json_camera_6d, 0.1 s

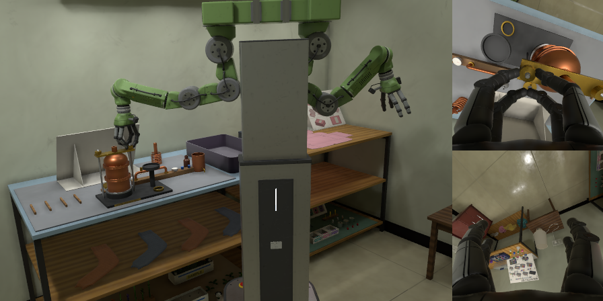R 751 -180 1773, 37 89 28, -9 -26 96, 126, tips 18 -74 147, 18 74 147, -18 74 147, -18 -74 147. L -448 -26 1818, 4 97 26, -65 22 -73, 21, tips 19 18 147, 18 -19 146, -18 -7 143, -18 5 142. Base. Camera 1454, -4 -96 -26
{"right": {"position": [0.751, -0.180, 1.773], "rotation": [-0.923, 0.385, 0.014, -0.094, -0.261, 0.961], "gripper": 0.126, "thumb": [0.018, -0.074, 0.147], "index": [0.018, 0.074, 0.147], "middle": [-0.018, 0.074, 0.147], "ring": [-0.018, -0.074, 0.147]}, "left": {"position": [-0.448, -0.026, 1.818], "rotation": [0.758, 0.140, -0.638, -0.652, 0.221, -0.726], "gripper": 0.021, "thumb": [0.019, 0.018, 0.147], "index": [0.018, -0.019, 0.146], "middle": [-0.018, -0.007, 0.143], "ring": [-0.018, 0.005, 0.142]}, "base": [0.000, 0.000, 0.000]}

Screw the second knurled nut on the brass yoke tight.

{"right": {"position": [0.750, -0.180, 1.773], "rotation": [-0.922, 0.386, 0.015, -0.094, -0.261, 0.961], "gripper": 0.126, "thumb": [0.018, -0.074, 0.147], "index": [0.018, 0.074, 0.147], "middle": [-0.018, 0.074, 0.147], "ring": [-0.018, -0.074, 0.147]}, "left": {"position": [-0.447, -0.026, 1.820], "rotation": [0.716, 0.154, -0.681, -0.697, 0.212, -0.685], "gripper": 0.006, "thumb": [0.018, 0.007, 0.143], "index": [0.018, -0.003, 0.140], "middle": [-0.018, -0.005, 0.142], "ring": [-0.018, 0.003, 0.141]}, "base": [0.000, 0.000, 0.000]}
